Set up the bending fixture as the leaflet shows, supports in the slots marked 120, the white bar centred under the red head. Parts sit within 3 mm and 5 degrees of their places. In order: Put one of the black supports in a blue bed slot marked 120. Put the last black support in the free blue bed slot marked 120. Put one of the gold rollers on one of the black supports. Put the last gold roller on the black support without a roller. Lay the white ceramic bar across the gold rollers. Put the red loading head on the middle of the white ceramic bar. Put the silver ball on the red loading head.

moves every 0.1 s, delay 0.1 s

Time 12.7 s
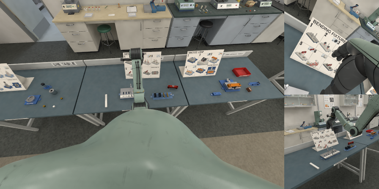C560 R494652404500600500510500599115t519487648i527625649m505626650r484626645e501646305

hold
Rm500498500
Ri497500500m500477498r500488501
Ri495500500m501448482r500451492
Ri493500499m502436455r502430465
Rm502454450r503441438
Rm502481465r503473446
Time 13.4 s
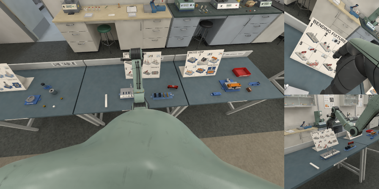C560 R494652404500600500510500599083t519487647i520622650m507557608r486553610e501646305

Rr501495471
Rm500499493r500500491
Rm500500494
R500502500m500500496r500500499
R500508500e500508500
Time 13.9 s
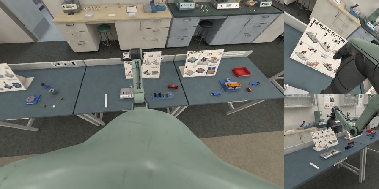C560 R494653404500600500510500599081t520487647i520621650m508553590r487548580e501646305

R500516500e500517500
R500522500e500522499
R500526500e500523497
R500524500e500521498
R500519500e500519500
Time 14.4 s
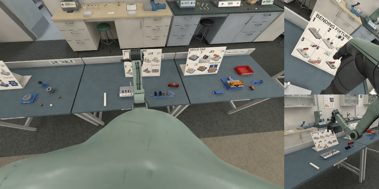C560 R494654404500600500510500599081t520487647i520621650m508553590r486548580e501646304

R500518500e500519501
R500519500e500520501
R500519500e500520500
R500518500e500519500
R500514500e500518502
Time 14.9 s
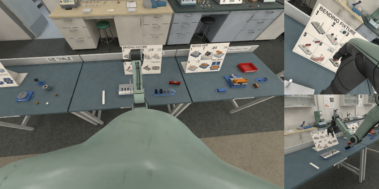C560 R494654404500600500510500599081t520487647i520621650m508553590r487548580e501646304

R500507500e500511503
hold
hold
hold
hold
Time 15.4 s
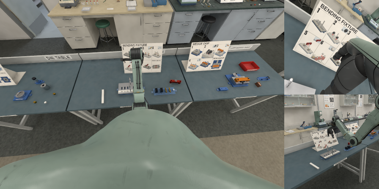C560 R494652404500600500510500599081t520487647i520621650m508553590r486548580e501646305

R511507493500499500500t500501500i499500500
R522514486500498500500t500504501i500496500
R530518481500497500500t500507501i500493500
R534521478500496500500t500509501i500491500
R535523477500496500500t500511500i500491500
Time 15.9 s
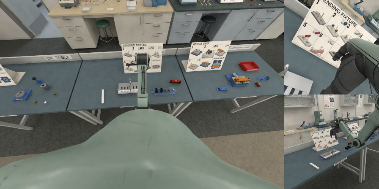C560 R506660396500600500505500600069t520494649i520613650m508553590r487548580e507652296

R535524477500497500500t500511500i500490500
R536524477500497500500t500511500i500490500
R536524477499496500500t500510500i500489500
R535525478499496500500t500511500i500496500
R534527479500497500500t500509500i500496500
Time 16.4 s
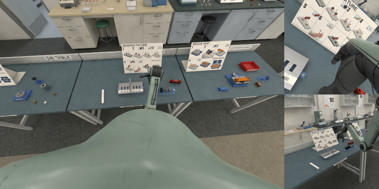C560 R528675382500600500497500600043t520513649i520598650m508553590r487548580e514659281

R532528479500497500500t500501500i500496500
R529528480500497500500t500510499i501484498m500500497r500501498
R521525486500497500500t500501500i500499500m500499500r500501500
R513520492t500505500i500498500m500499500
R505511497t499498500i499507500m500500502r500499501
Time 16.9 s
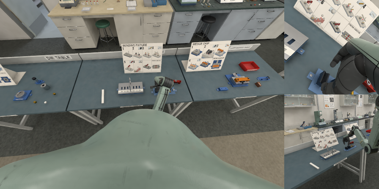C560 R540688374499600500493500600033t520519649i520591650m508552589r486549579e516661271

R501503499500500499500t500499500i500503500
R500500500
hold
R500502501t500502500i500498500
R501512504t500505500i500495500
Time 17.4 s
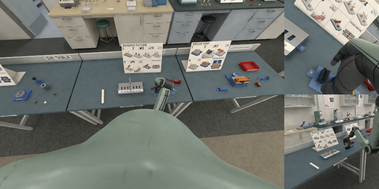C560 R540689375500600500492500600035t520519649i520593650m508552590r486548580e516662270

R501522507499499500500t500505500
R501524506t500504500i500495500
R501521503t500504500i500495500
R500513500
Rt500504500i500496500
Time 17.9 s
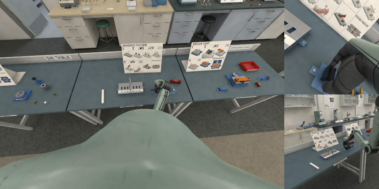C560 R541700377500600499492501600026t520525649i520587650m508552590r486548580e516662270

Rt500504500i500496500
Rt500504500i500496500
Rt500499500i500495500
Rt500504499i500496499m500500499
Rt500512498i501489498m500500497r500501497
Rt501519496i502484496m500499496r500500496
Rt502519495i503483495m500500496
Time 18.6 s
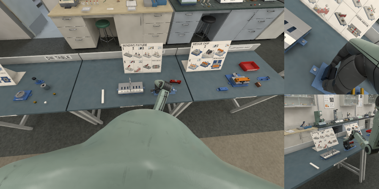C560 R541700377500600499492501600020t520528649i520582650m508552588r486549578e516662270

Rt502520495i503481495m500500496r500500497
R500500500m500500496r500500497
R500499500m500500496r500500497
R500496500m500500496r500501497
R500491500m500500496r500501497
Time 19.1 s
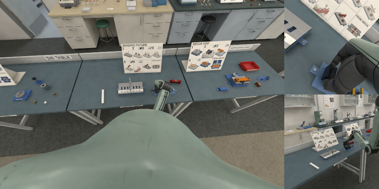C560 R541699376500600499492501600019t520529648i520582650m508552581r487548573e516662270

R500485500
R500481500m500501497r500501497
R500480500
R500483501
R500491500m500501499r500502499
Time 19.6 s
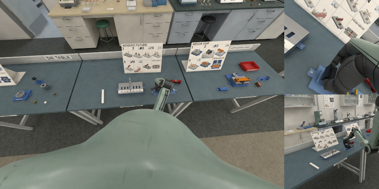C560 R541691377500600500492500600020t520529648i520582650m508553577r486550569e517661272

hold
R500499500
hold
R498498500
R490494502
R479489504
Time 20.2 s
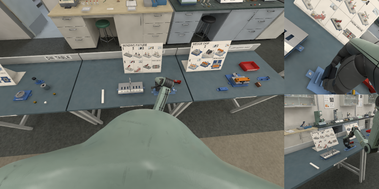C560 R540689377500600499492501600020t520529648i520582650m508554576r486552568e516661273

R466489507
R456493510
R452497511
R452499510
R453502510
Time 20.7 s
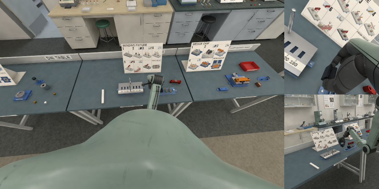C560 R518686382501600499492501600020t520529648i520582650m508554576r486552568e510661274

R453504510501500501500
R454508510
R458512509
R471514506
R485514503
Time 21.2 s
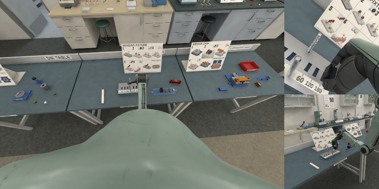C560 R494691387500600500492500600020t520529648i520582650m508554576r486552568e504660276

R495509501
hold
hold
hold
hold
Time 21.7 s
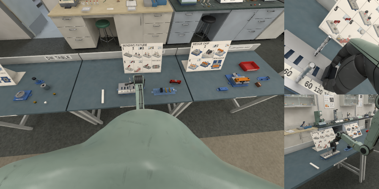C560 R491694388500600500492500600020t520529648i520582650m508554576r486552568e504661275

R500502500
R500505501
R500505500
R500505500
R500507500500500499500
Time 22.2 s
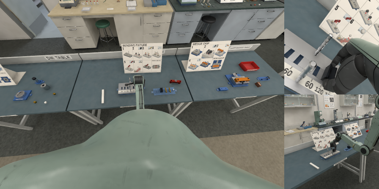C560 R491696388500600500492500600020t520529648i520582650m508554576r486552568e504661275

R500506500
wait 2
Rt500510498i501491498
Rt500499500i500499500
Ri500501500
Rt500499500
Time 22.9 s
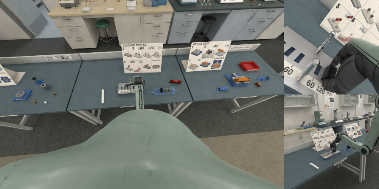C560 R491698388501600500492500600023t520527649i520584650m508554576r486552568e504661275

hold
R500498500t500499500i500501500
R500488500t500495500i500505500m500500501r500500501
R501478500t500492500i500510500m500499506r500498505
R507478499t500492500i500510500m500498509r500497508
R516482498500500499500m500498509r500497508
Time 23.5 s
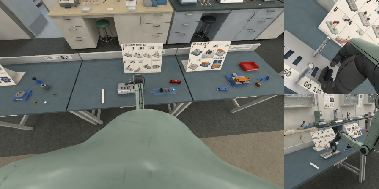C560 R492691388501600500492500600034t520519649i520593650m508553582r486550573e504661276

R529486496500500498500i500502500m500500507r500499506
R541490494500500497500r500500504
R547493492500500497500m500501503r500500502
R549494492500500497500
R549496492500500497500
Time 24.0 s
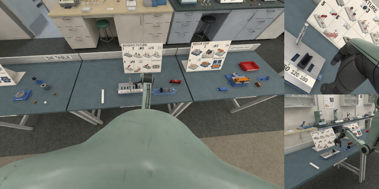C560 R515685384505600501492499600038t520517649i520595650m508553589r486549579e509661275

R549498492500500497500
R549500492500500496500
R549501492500500496500r500500501
R548504492500500496500
R545507493500500497500
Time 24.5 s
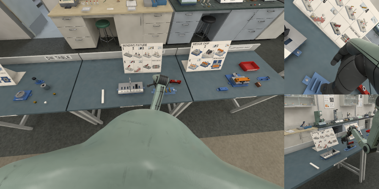C560 R543685379511599502491499600038t520517649i520595650m508553590r486549580e516661274

R534511495500501497500
R521512496
R509508498
hold
R500500500
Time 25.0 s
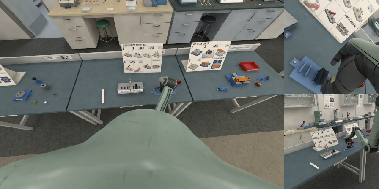C560 R553690378513599501492500600038t520517649i520595650m508553590r486549580e519660273

hold
R500502500t500502500i500498500
R500511500t500505500i500495500
R500520501499499499500
R500522501t500504500i500495500
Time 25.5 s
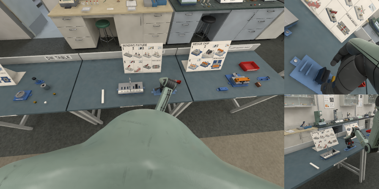C560 R554694378514599501491500600032t520521649i520591650m508553590r486549580e518661273

R500519500t500504500i500495500
R500511499i500495500
Rt500504500i500495500
R500500500t500504500i500495500
Rt500504500i500495500
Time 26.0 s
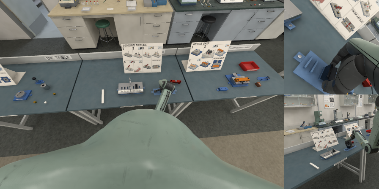C560 R554700378515599501491501600023t520526649i520584650m508553590r486549580e518661272

Rt500504500i500499500
Ri500495499r500500499
Rt500510498i501488497m500500497r500500497
Rt501517496i503481495m500499496r500500496
Rt501518495i503481495
Rt501519495i503480495m500500496r500500497
Rm500500496r500500497
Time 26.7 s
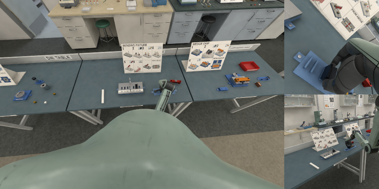C560 R554700378515599501491501600019t520528648i520582650m508552585r487549576e518661271

Rm500500496r500500497
R500496500m500500496r500501497
R500491500m500500496r500501497
R500485500
R500481500m500501497r500501497
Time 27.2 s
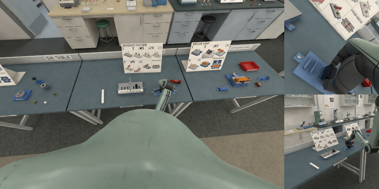C560 R554697378515599501491500600020t520528648i520582650m508552579r486550571e518661272

R500481500
R500483500
R500490500m500501499r500501498
hold
R500499500
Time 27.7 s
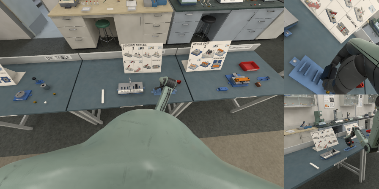C560 R554690378515599501491500600020t520528648i520582650m508554576r486551568e519660274

hold
R498497500
R490490501
R479481502
R467476503
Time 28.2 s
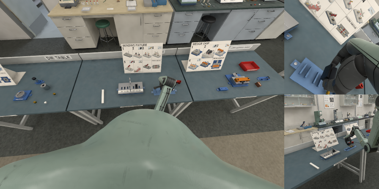C560 R549686378515599501491500600020t520528648i520582650m508554576r486551567e517660274

R459475503
R455476503
R453477503500500501500
R452479504
R452481504
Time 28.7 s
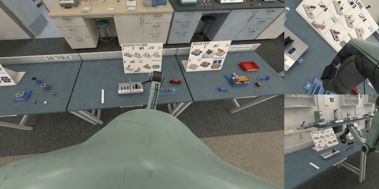C560 R524673380514599501491500600020t520528648i520581650m508554576r486551567e511660277

R452483504
R451485504
R450488504
R450491504
R449495504500501501500
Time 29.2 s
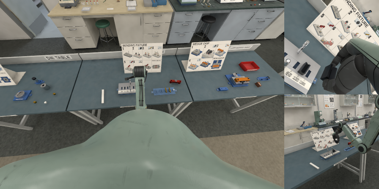C560 R496666383514599501492500600020t520528648i520581650m508554576r486551567e502658283

R449499504
R450506503
R452513503
R458524503
R465533503
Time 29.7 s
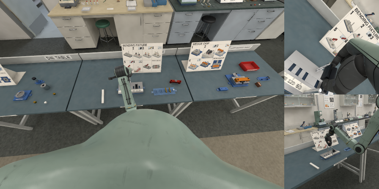C560 R469672385514599501493501600020t520528648i520581650m508554576r486551567e493657284

R475542502
R485545501
R493538500
R498527499
R501514499
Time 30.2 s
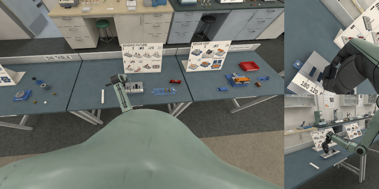C560 R461693385514599500492501600020t520528648i520581650m508554576r486551567e492659279

R501504500
hold
hold
R501501500501500500500
R501504500501501500500
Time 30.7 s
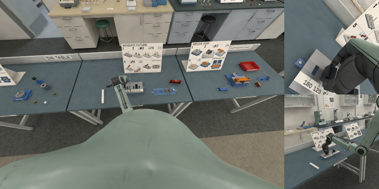C560 R461694385514599501492500600020t520528648i520581650m508554576r486551567e492659278

R501506500
R500505500
R500505500t503519496i503481495
R500505500
hold
